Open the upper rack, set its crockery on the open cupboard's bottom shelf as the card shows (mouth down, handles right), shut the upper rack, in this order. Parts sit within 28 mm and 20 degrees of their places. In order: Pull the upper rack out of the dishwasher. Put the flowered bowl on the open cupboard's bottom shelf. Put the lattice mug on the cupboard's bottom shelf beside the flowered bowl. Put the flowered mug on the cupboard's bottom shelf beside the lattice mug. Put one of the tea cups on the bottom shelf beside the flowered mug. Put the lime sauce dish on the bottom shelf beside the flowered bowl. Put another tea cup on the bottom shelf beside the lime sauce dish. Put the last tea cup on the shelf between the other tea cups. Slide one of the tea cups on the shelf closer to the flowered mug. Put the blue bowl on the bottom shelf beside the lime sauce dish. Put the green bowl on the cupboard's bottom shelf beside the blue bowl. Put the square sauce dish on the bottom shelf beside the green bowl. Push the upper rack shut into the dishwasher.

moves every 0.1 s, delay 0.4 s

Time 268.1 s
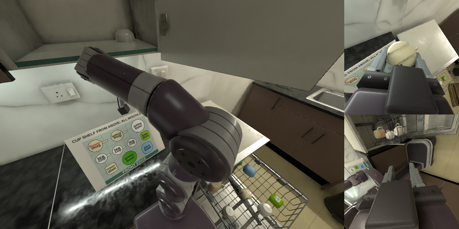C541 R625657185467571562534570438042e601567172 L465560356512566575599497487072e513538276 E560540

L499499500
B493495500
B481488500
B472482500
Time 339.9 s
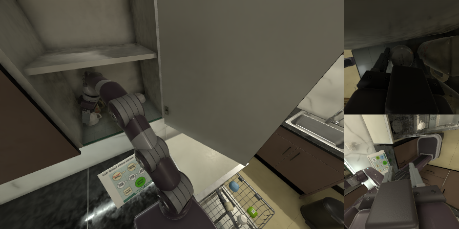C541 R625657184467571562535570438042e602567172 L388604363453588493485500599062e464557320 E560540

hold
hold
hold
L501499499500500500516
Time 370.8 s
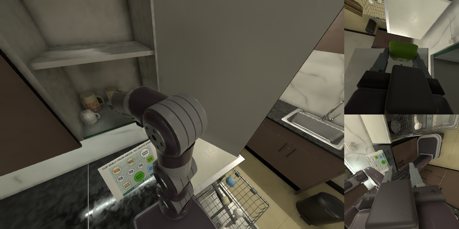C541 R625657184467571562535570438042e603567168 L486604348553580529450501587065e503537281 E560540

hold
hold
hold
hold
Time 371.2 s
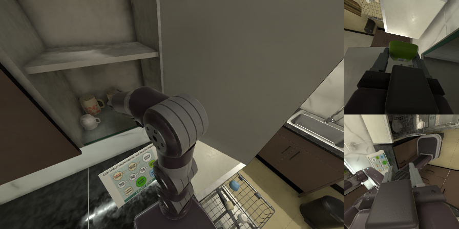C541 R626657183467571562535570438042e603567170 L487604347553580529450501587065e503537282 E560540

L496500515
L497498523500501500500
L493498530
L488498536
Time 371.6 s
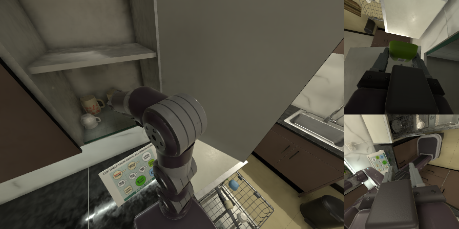C541 R625657185467571562534570438042e601567173 L486603349552580530450500587065e500537285 E560540

L483499539501500500500
L479500541
L476501541
L477501539
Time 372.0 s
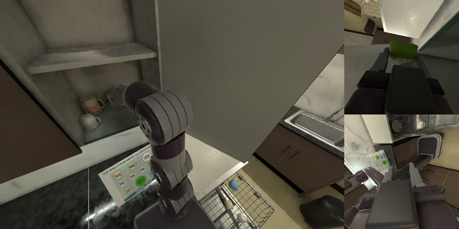C541 R625657184467571562534570438042e601567172 L484603359553580528451501587065e496538291 E560540

L478500539
L479500538
L482501534
L484501529
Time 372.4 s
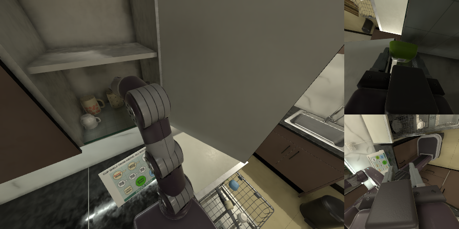C541 R625657184467571562534570438042e602567172 L475603376553580528452501588065e486542305 E560540

L486501524
L488502521
L490503518
L492504515
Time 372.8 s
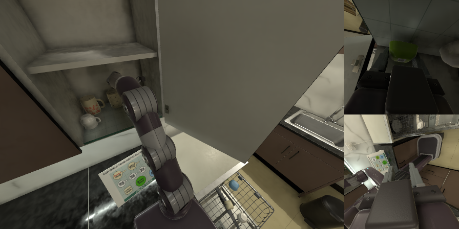C541 R625657184467571562534570438042e602567172 L467603392553580528452501588065e476551319 E560540

L495504510
L497504505
L499502501500500500500
hold
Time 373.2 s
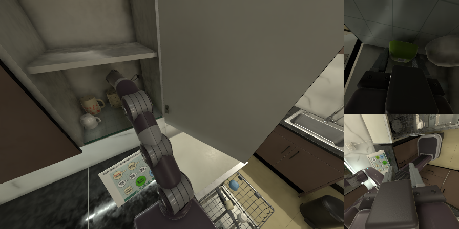C541 R625657184467571562534570438042e602567172 L462604401553580529452501588065e470559328 E560540

hold
hold
hold
L501500498
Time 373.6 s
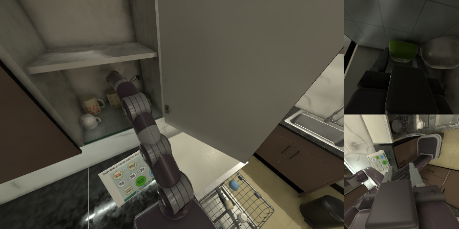C541 R625657184467571562534570438042e602567172 L460606403553580529452500587065e469563331 E560540

hold
hold
hold
L501499499
L502500497
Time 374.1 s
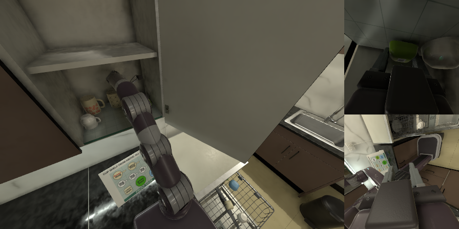C541 R625657184467571562534570438042e602567172 L461606403553580529452500587065e469562330 E560540

L502501496
L502503497
L501504498
L500505499
L499505500
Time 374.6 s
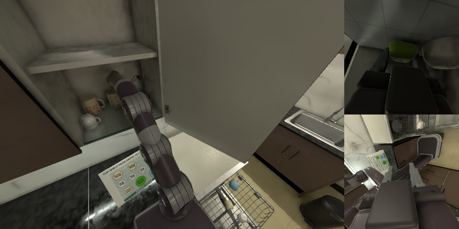C541 R625657184467571562535570438042e602567172 L461606402553580529452500587065e469562330 E560540

L500505500
L500499499
hold
hold
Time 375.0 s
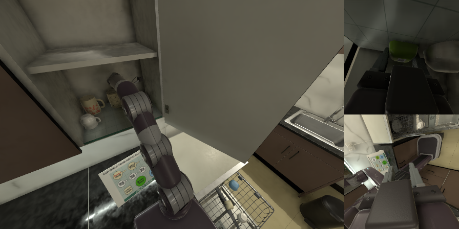C541 R625657184467571562534570438042e601567172 L461608402553580529452500588065e470561329 E560540

hold
hold
hold
L501499499500500500516
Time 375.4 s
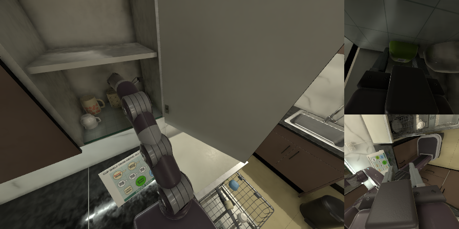C541 R625657184467571562534570438042e601567172 L461608402553580529452500587065e470561329 E560540

hold
L500500500
hold
hold
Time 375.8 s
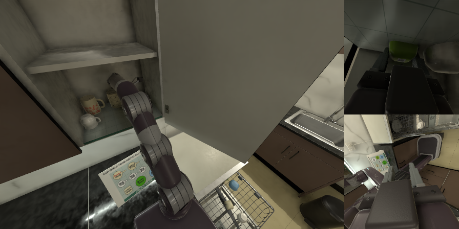C541 R625657184467571562534570438042e602567172 L461608402553580529452500587065e470561329 E560540

hold
L498498498
L494497496501500501500
L490495494
L486493491
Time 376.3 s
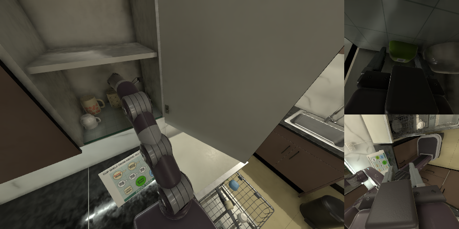C541 R625657184467571562534570438042e602567172 L461608402553580529452501587081e470561329 E560540

L483493489
L484494487
L490494483
L501495476
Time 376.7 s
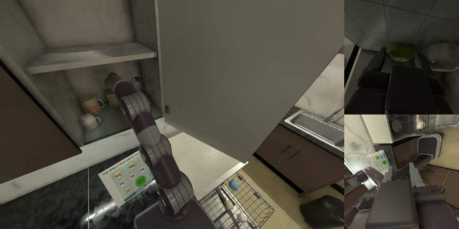C541 R625657184467571562534570438042e601567172 L458607400552580530452499587081e469561328 E560540

L510497468
L519497461
L524498457
L525499456
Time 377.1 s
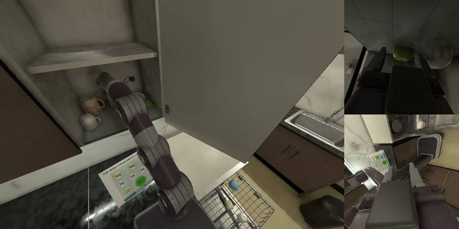C541 R625657184467571562535570438042e602567172 L453605393552580530451499587081e467560325 E560540

L525499456
L524499457
L524500457
L524499457
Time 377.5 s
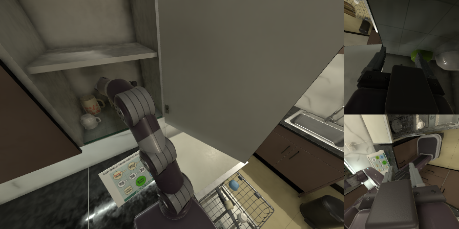C541 R625657184467571562535570438042e601567172 L461604376552580531451499587081e475548312 E560540

L523499459
L520500465
L515500475
L507500489
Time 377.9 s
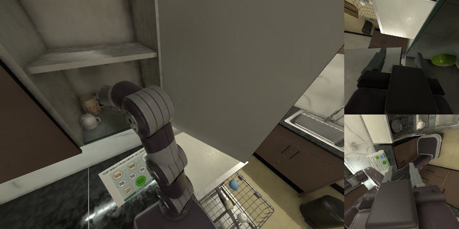C541 R625657184467571562535570438042e601567172 L471604357552580531451498587081e487540297 E560540

hold
L499500502499500499500
L499500501
L499500500
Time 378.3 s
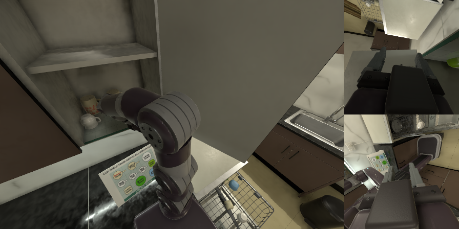C541 R625657185467571562534570438042e601567173 L479604344552580530451498587081e498537286 E560540

R500500500 L500501500
R500503500e500503500 L500503500e500503500
R500507500e500508500 L500507501e500507500
R500511501e500512500 L499511501e500512500
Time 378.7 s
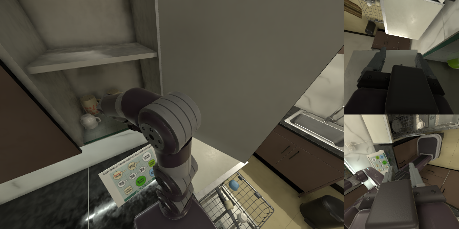C541 R625657184467571562534570438042e602567172 L479604344552580530451500587081e499537286 E560540

R499514501e500515500 L499515501e500516500
R499518501e500518500 L499519501e500519500
R500522500e501522500 L500522501e500520500
R500525500e502524499 L500525500e499520501
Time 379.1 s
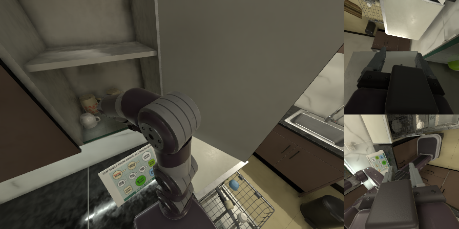C541 R625658184467571562535570438042e601567172 L479605344552580530451500587081e499537286 E560540

R500522501e501521499 L500523500e499519500
R499519501e500519500 L500520500e500519500
R499518500e500519500 L499519501e500519500
R499518500e500519500 L499517501e500519500
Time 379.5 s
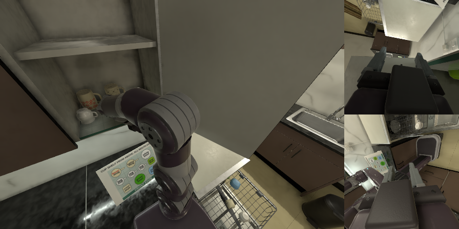C541 R625658184467571562535570438042e602567172 L479605344552580530451500587081e498536286 E560540

R499519501e500519500 L499518501e500519500
R500518501e500519500 L500519501e500519500
R500517501e500519500 L500518500e501519500
R500517500e500518500 L500517500e501519499
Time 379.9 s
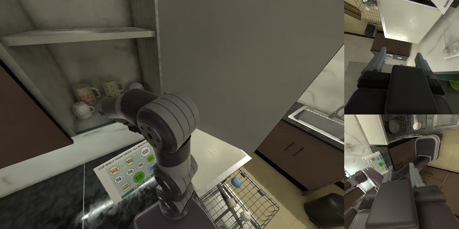C541 R625659184467571562534570438042e602567172 L479606344552580530451500587081e498536286 E560540

R500520500e500520500 L499520501e500519500
R500520500e500520500 L499520501e500519500
R499518501e500519500 L500519501e500519500
R499517501e500518500 L500518500e501519500
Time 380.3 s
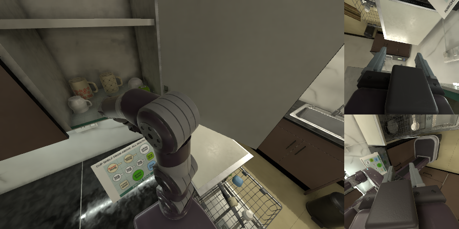C541 R625659184467571562534570438042e602567172 L479606344552580530451500587081e498536286 E560540

R500518501e500519500 L499518500e501519500
R500518500e500519500 L499518501e500519500
R500519500e500520500 L500520501e500519500
R499518501e500519500 L500519500e500519500
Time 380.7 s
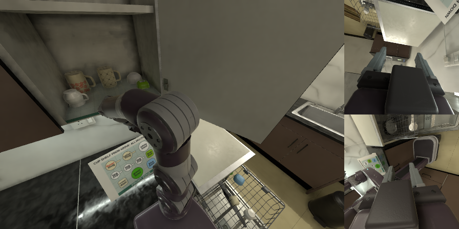C541 R625659184467571562534570438042e602567172 L479606344552580530451500587081e498536286 E560540

R499519501e500519500 L499519500e500519500
R500518500e500519500 L499518501e500519500
R500517500e500519500 L500518501e501519500
R500517500e500518500 L500518500e501519500
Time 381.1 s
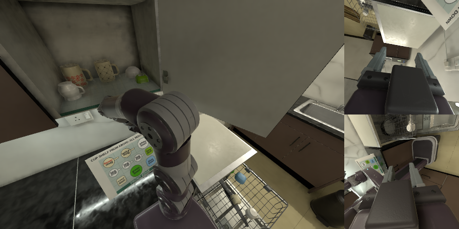C541 R625659184467571562534570438042e602567172 L479606344552580530451500587081e498536286 E560540

R499519501e500519500 L500519500e500519500
R499519501e500519500 L500519501e500519500
R500519500e500520500 L499520501e500519500
R500518500e500520500 L499519501e500519500
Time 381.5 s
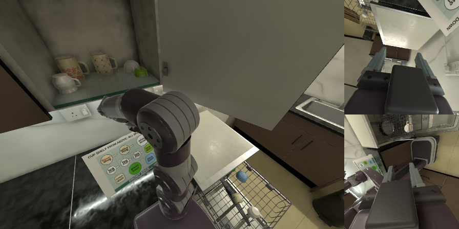C541 R625659184467571562534570438042e602567172 L479606344552580530451500587081e498536286 E560540

R500518500e500519500 L500518500e501519500
R500516501e499517500 L500516500e501519499
R499513501e498516501 L500513500e502519499
R499509500e498511501 L499509501e501514499
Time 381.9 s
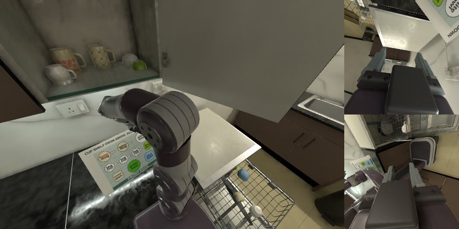C541 R625659184467571562534570438042e602567172 L479606344552580530451500587081e498536286 E560540

R500504500e500506500 L499505501e500507500
hold
hold
hold
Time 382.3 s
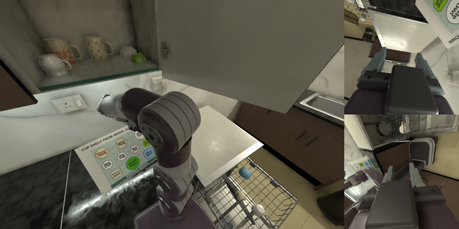C541 R625657184467571562534570438042e601567172 L479604344552580530451500587081e499536286 E560540

hold
L513508501496498498503
L528516503492495495500
L541521504490493493500
L549524504488492492500
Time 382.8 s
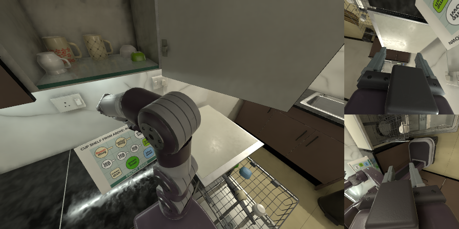C541 R625657184467571562534570438042e601567172 L479604344552580530451500587081e499537286 E560540

L554525503486492492500
L556524502486491492500
L556522500487491493500
L555521498487491494500
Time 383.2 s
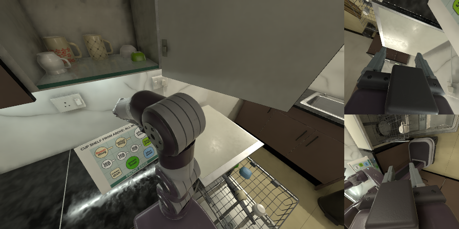C541 R625657184467571562534570438042e601567172 L493612345556579524445514582081e500537285 E560540

L556520495486490495500
L556519493486489496500
L556519491486489497500
L554519488486488497500
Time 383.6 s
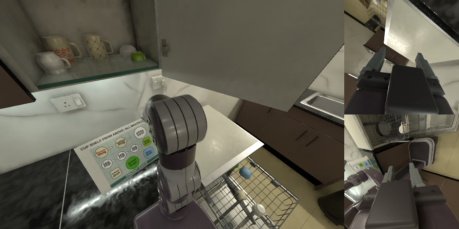C541 R625657184467571562534570438042e601567172 L518623346562577515437537569084e501538285 E560540

L553519485486487498500
L552519483486486500500e513505511
L551520480487485501500
L550520477487484502500
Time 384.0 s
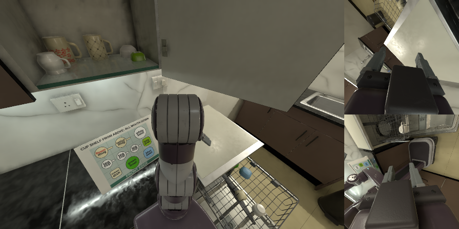C541 R625657184467571562534570438042e601567172 L543632343563577508430553548084e502538289 E560540

L548521475487483503500
L547523474488481503500
L544524473489480504500
L542525470489479504500
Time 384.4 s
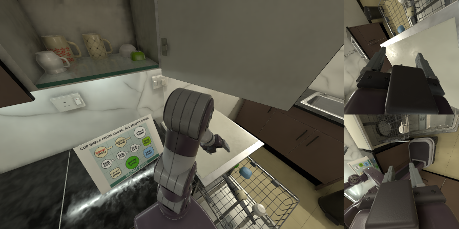C541 R625656184467571562534570438042e601567172 L567640334561579506421559519084e508540295 E560540

L541526468490478504500
L539528467490478505500
L538531467489477504500
L537533469489476503500
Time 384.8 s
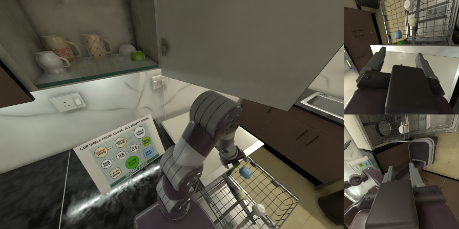C541 R625657184467571562534570438042e601567172 L588652322553585508417553484084e523544298 E560540

L535535470489476502500
L535537471489477501500e538537487
L535539475489477500500
L536542478488477499500
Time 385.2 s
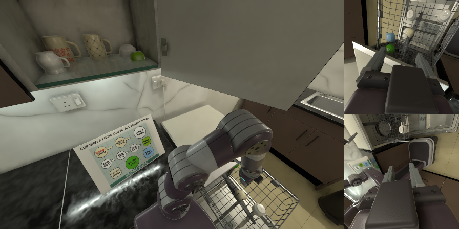C541 R625657184467571562534570438042e601567172 L606665308543590511425542448084e541554294 E560540

L535545482487477497500
L535546487487477495500
L534547492486478493500
L532548497486478492500
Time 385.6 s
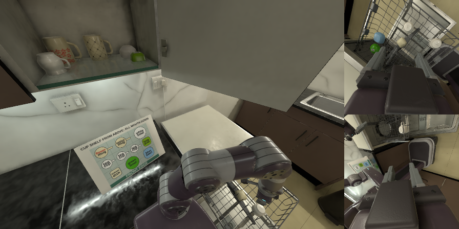C541 R625657184467571562534570438042e601567172 L621684296536593510449529419084e558572288 E560540

L527547503488480492500
L521544505491484493500
Re501500500 L513539504494489494500e502548504
Re501500499 L505534503496495496500e497541502
